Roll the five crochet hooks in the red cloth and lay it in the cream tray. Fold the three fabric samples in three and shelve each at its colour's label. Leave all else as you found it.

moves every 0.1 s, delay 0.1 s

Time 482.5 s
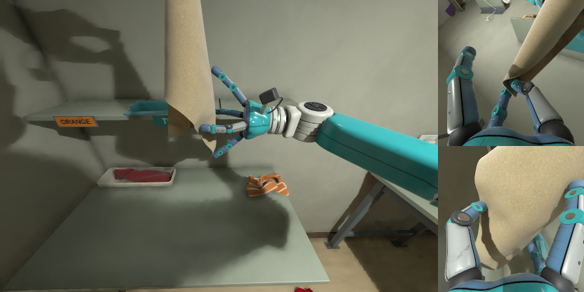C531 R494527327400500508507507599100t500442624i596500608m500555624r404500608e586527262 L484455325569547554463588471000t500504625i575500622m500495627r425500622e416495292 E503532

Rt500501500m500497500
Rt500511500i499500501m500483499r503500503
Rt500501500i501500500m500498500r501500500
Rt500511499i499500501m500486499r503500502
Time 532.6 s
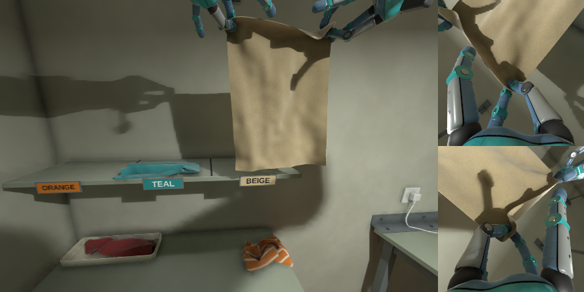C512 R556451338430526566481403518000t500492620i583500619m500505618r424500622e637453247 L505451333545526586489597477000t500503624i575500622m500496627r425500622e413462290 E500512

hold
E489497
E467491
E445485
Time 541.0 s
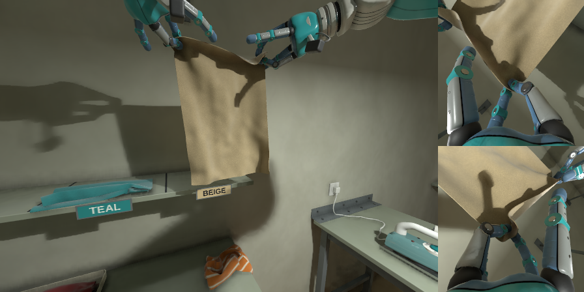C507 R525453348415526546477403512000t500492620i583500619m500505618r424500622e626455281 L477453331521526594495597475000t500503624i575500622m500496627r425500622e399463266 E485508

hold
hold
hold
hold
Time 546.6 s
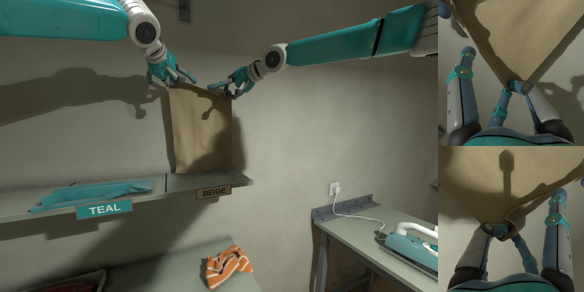C507 R506464396436526572483403519000t500492620i583500619m500505618r424500622e590457306 L458459379501526596500596474000t500503624i575500622m500496627r425500622e416466273 E485508

hold
hold
hold
hold
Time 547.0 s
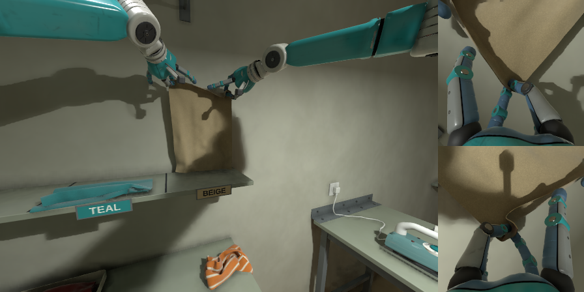C507 R506464396436526572483403519000t500492620i583500619m500505618r424500622e590457306 L458459379501526596500596474000t500503624i575500622m500496627r425500622e416466273 E485508

hold
hold
hold
hold
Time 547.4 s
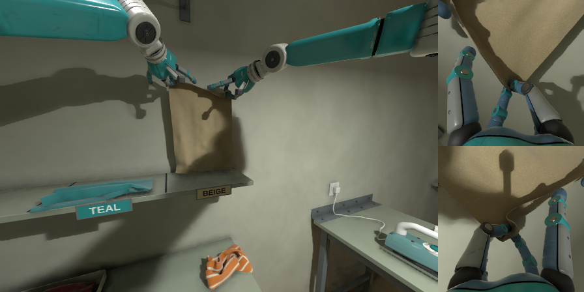C507 R506464396436526572483403519000t500492620i583500619m500505618r424500622e590457306 L458459379501526596500596474000t500503624i575500622m500496627r425500622e416466273 E485508

hold
hold
hold
hold
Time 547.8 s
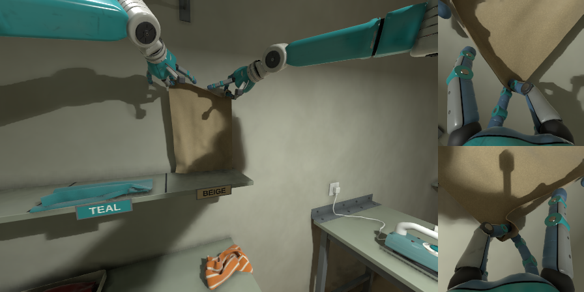C507 R506464396436526572483403519000t500492620i583500619m500505618r424500622e590457306 L458459379501526596500596474000t500503624i575500622m500496627r425500622e416466273 E485508

R499501497 L498501498
R497504496 L497504496
R497507494e502500499 L497507494
R498508491e505500498 L499508491
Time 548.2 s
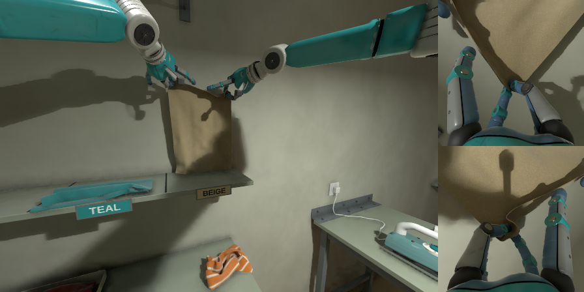C507 R505465396436526572483403519000t500492620i583500619m500505618r424500622e591457306 L458460379501526596500596474000t500503624i575500622m500496627r425500622e415467272 E485508

R502507489500499500500 L501509489
R505507487500498500500 L503507487
R506506486500498500500 L504506486500501500500e490504497
R505506487500498500500 L505506486e491504497
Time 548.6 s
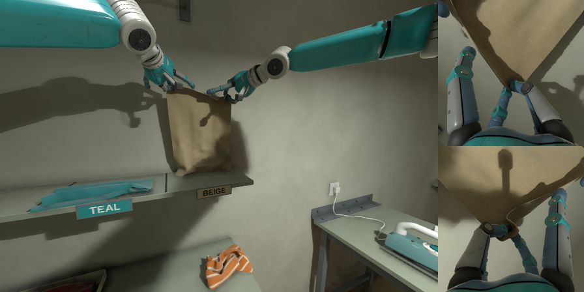C507 R506469392435526571483403519000t500492620i583500619m500505618r424500622e594458305 L458464375501526596500596474000t500503624i575500622m500496627r425500622e411470272 E485508

R504507487500498500500 L504506487500501500500e491504497
R504506487500498500500 L504506489500502500500e494505499
R505507488500497500500 L504508488e492507497
R504509489 L504510488
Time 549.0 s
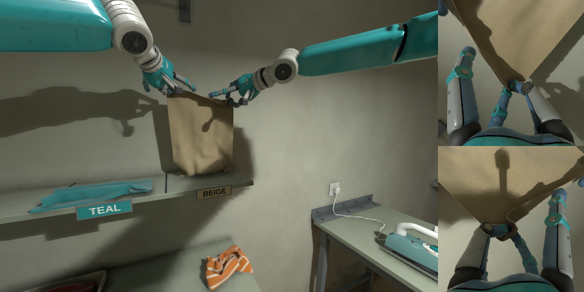C507 R507472386433526570482403519000t500492620i583500619m500505618r424500622e599460303 L460468370503526596499596474000t500503624i575500622m500496627r425500622e407473270 E485508

R504508489500498499500 L504508488500501500500
R504509490499497499500 L504509489499501500500
R504508490499497500500 L505509489499502500500
R504508489500497500500 L505508489
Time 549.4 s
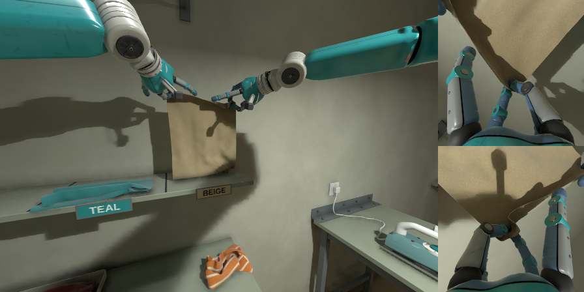C507 R509476382431527567480404519000t500492620i583500619m500505618r424500622e603461302 L461472365504527596499596473000t500503624i575500622m500496627r425500622e404475269 E485508

R504509489500498499500 L504509489499501500500
R504509489500498499500 L504508489499501500500
R504509489499498499500 L504509489499501500500
R504509489499498499500 L504510489499502500500
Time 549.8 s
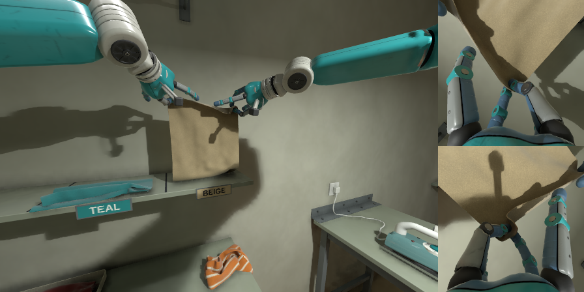C507 R511481378428528564479404518000t500492620i583500619m500505618r424500622e607463300 L463477361507528596498596472000t500503624i575500622m500496627r425500622e403478269 E485508

R504509490499498499500 L504510490499502500500
R504509490500498500500 L504509490
R505510489500497500500 L504509490499501500500
R505510490499498499500 L504508491499502500500
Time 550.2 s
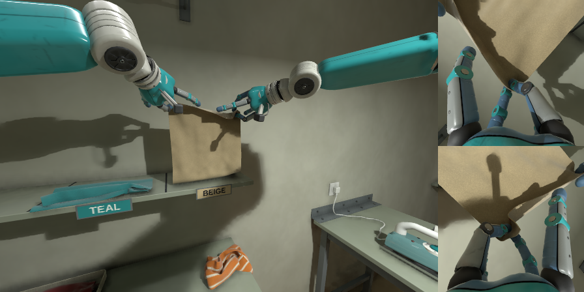C507 R512486374427529562478404519000t500492620i583500619m500505618r424500622e610465299 L465482357509530595498596471000t500503624i575500622m500496627r425500622e401481268 E485508

R504507492499498499500 L503507492499502500500
R502505495 L502505494
R501502497 L501502497
hold
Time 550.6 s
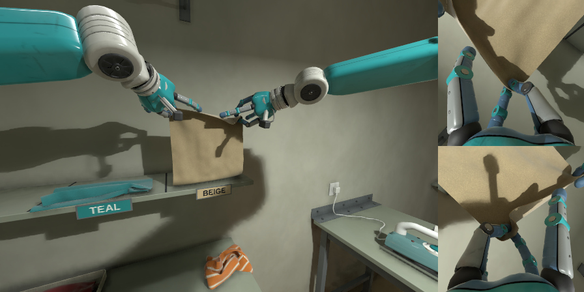C507 R514490371425531559476405519000t500492620i583500619m500505618r424500622e612465297 L466486354511531595497595469000t500503624i575500622m500496627r425500622e400484267 E485508

hold
hold
hold
hold
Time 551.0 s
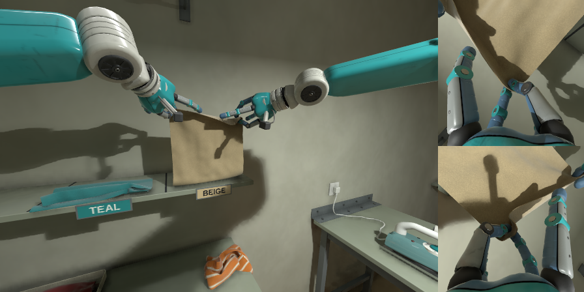C507 R514490371425531559476405519000t500492620i583500619m500505618r424500622e612466297 L466486354511531595497595469000t500503624i575500622m500496627r425500622e400484267 E485508

hold
hold
hold
hold
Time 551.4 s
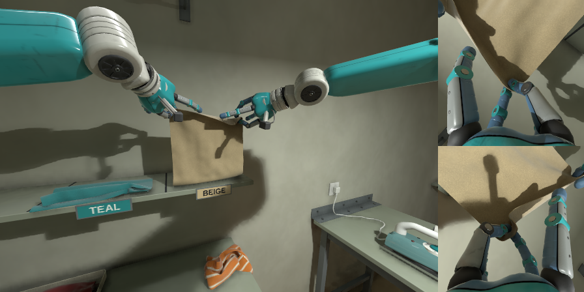C507 R514490371425531559476405519000t500492620i583500619m500505618r424500622e612466297 L466486354511531595497595469000t500503624i575500622m500496627r425500622e400484267 E485508

hold
hold
hold
hold
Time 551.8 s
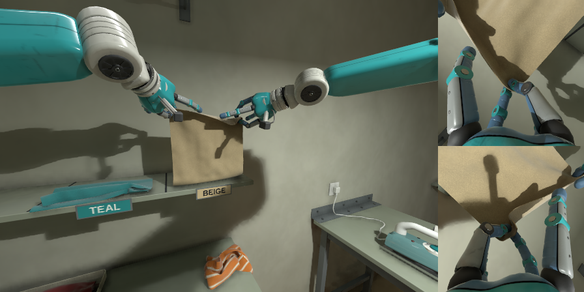C507 R514490371425531559476405519000t500492620i583500619m500505618r424500622e612466297 L466486354511531595497595469000t500503624i575500622m500496627r425500622e400484267 E485508

hold
hold
hold
hold
hold
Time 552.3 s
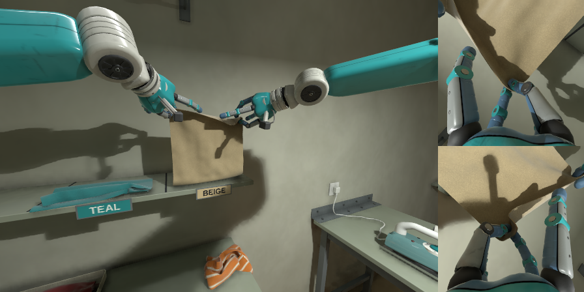C507 R514490371425531559476405519000t500492620i583500619m500505618r424500622e612466297 L466486354511531595497595469000t500503624i575500622m500496627r425500622e400484267 E485508

hold
hold
hold
hold
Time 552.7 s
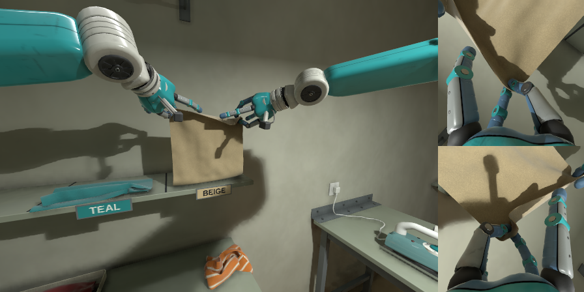C507 R514490371425531559476405519000t500492620i583500619m500505618r424500622e612466297 L466486354511531595497595469000t500503624i575500622m500496627r425500622e400484267 E485508

hold
hold
hold
hold
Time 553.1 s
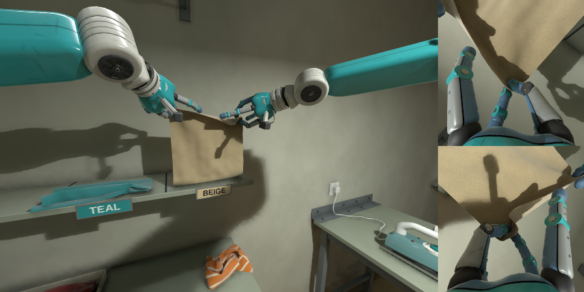C507 R514490371425531559476405519000t500492620i583500619m500505618r424500622e612466297 L466486354511531595497595469000t500503624i575500622m500496627r425500622e400484267 E485508

hold
hold
hold
hold
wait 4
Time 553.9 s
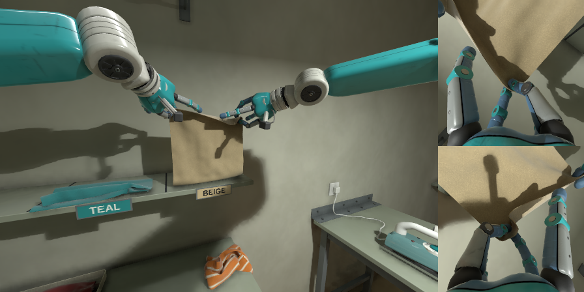C507 R514490371425531559476405519000t500492620i583500619m500505618r424500622e612466297 L466486354511531595497595469000t500503624i575500622m500496627r425500622e400484267 E485508

hold
hold
hold
hold
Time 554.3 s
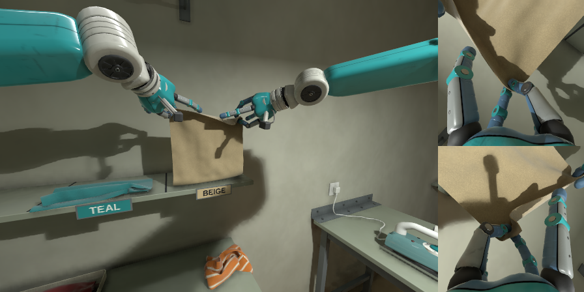C507 R514490371425531559476405519000t500492620i583500619m500505618r424500622e612466297 L466486354511531595497595469000t500503624i575500622m500496627r425500622e400484267 E485508

hold
R500501499 L501502498
R500506499 L501506498
R500512500 L500511500e499504499
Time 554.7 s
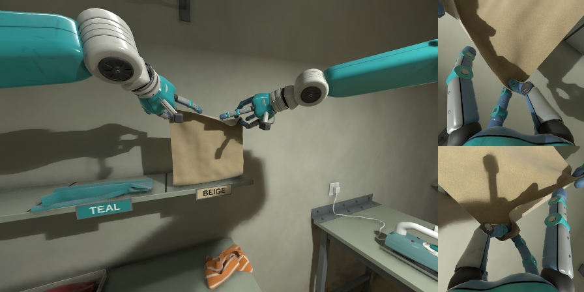C507 R514491371425531559476405519000t500492620i583500619m500505618r424500622e612466297 L466487354511531594497595469000t500503624i575500622m500496627r425500622e400484267 E485508

R499515502500501500500 L499514502
R497514506500502499500 L498514505499499500500
R496511509499503499500 L497513508498498500500
R496509511499504499500 L496511511498497500500
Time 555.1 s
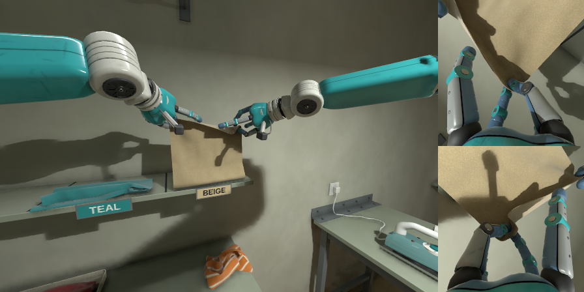C507 R513498373427532560475405520000t500492620i583500619m500505618r424500622e611472299 L466493356510532594497595468000t500503624i575500622m500496627r425500622e400487267 E485508

R496509512499504499500 L495510513498496500500
R496508512499505499500 L496508513499496501500
R495507512499505499500 L496508513499497501500
R495508512499505499500 L496508512498497500500
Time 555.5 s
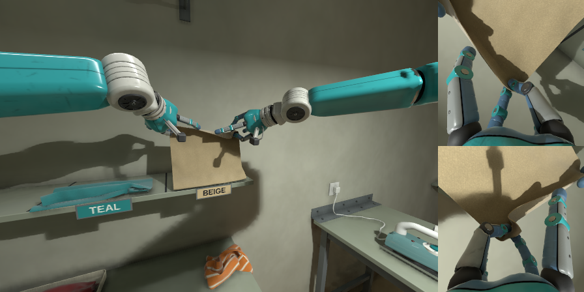C507 R511502379431534565476406523000t500492620i583500619m500505618r424500622e607476302 L464498362504534594498594466000t500503624i575500622m500496627r425500622e403489268 E485508

R495509512499504499500 L495509511498497500500
R496510512499504499500 L496510511499497500500
R496510511499504499500 L496511511499497500500
R496510511499504499500 L495510511499497500500
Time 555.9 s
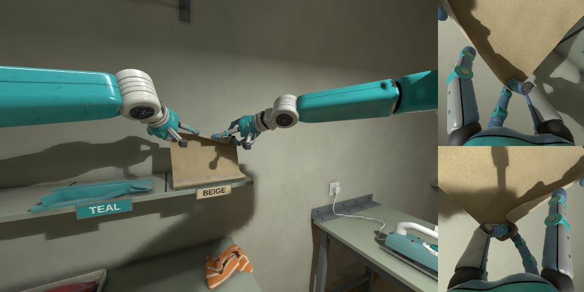C507 R509507385436536568476407527000t500492620i583500619m500505618r424500622e601480304 L461504368500536593500593464000t500503624i575500622m500496627r425500622e407490269 E485508

R496510511500504499500 L496510511499497500500
R495510510499504499500e486506505 L496511510499498500500
R495510510499504499500e485506505 L497511510499498500500
R495510510499504499500e487507503 L497510511499498500500
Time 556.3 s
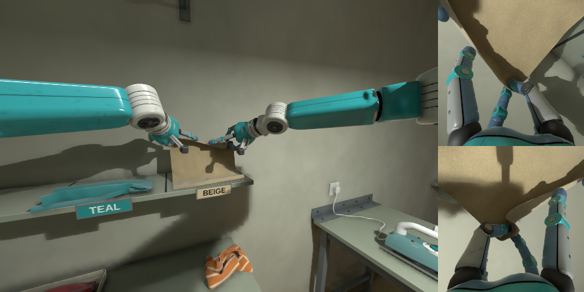C507 R507512390441538571476408529000t500492620i583500619m500505618r424500622e595484306 L459509373497538592501592462000t500503624i575500622m500496627r425500622e411492270 E485508

R496512509499505499500e487508503 L497510511499498499500
R497512510499505499500e486508503 L497511510498498499500
R497510511500504499500e485508503 L497510509498498500500
R497508509500503499500e487507502 L497507508
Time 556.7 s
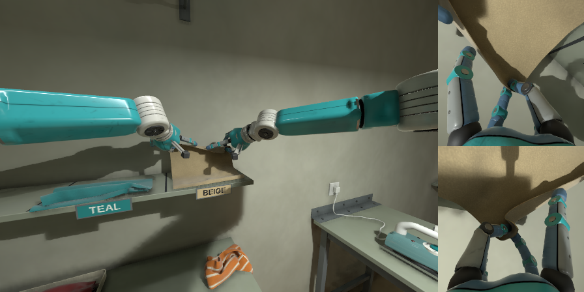C507 R505518395446540574477408532000t500492620i583500619m500505618r424500622e589487308 L458514378494540591503591460000t500503624i575500622m500496627r425500622e416493271 E485508

R498506506 L498505506500499500500
R500503502499501500500 L499502502500499500500
hold
hold
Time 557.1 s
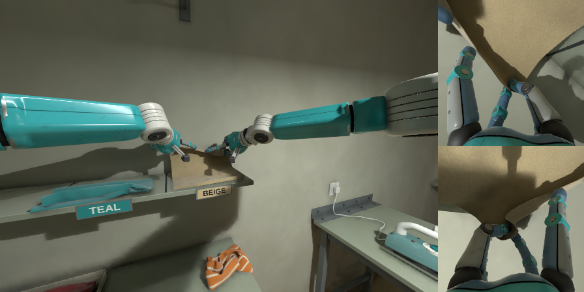C507 R505521398448541575477409534000t500492620i583500619m500505618r424500622e585489309 L457517381493541591503591459000t500503624i575500622m500496627r425500622e420494272 E485508

hold
R500498499
hold
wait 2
R500501499 L500501499
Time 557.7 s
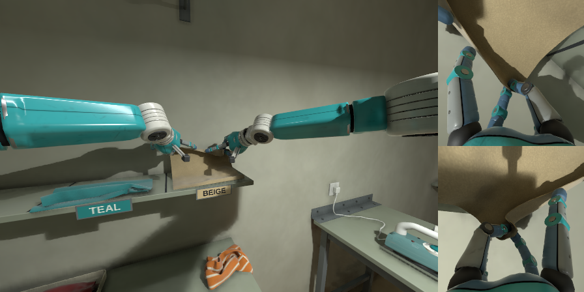C507 R505521398448541575477409534000t500492620i583500619m500505618r424500622e585489309 L457517380493541591503591459000t500503624i575500622m500496627r425500622e420494272 E485508

R499504500 L500505500499500500500
R500508500499500499500 L500510501498500500500
R501511500498500498500 L500512501498500500500
R501511499497499498500 L500512499497501499500
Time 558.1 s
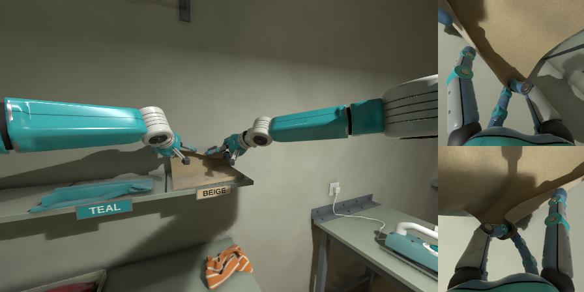C507 R504524398449542575476409535000t500492620i583500619m500505618r424500622e584490309 L457521381493543590503590458000t500503624i575500622m500496627r425500622e421495272 E485508

R501509497497497498500 L501511496496502499500
R502507494497494498500 L502510491496503500500
R503505491497492498500 L504509488496505500500e488501497
R505504490497491497500 L504507487496506500500
